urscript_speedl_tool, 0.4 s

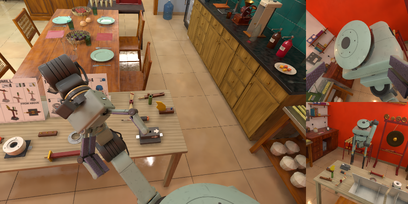R -37 333 159, 67 29 -68, -67 62 -41, 120. Base. Camera 1020, 5 73 68, 100 -7 0

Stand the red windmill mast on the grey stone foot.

speedl(in_tool([0.118, 0.244, -0.124, -0.27, 0.50, 0.26]), a=5)
rq_move(0)
set_base([0.000, 0.000, 0.000])
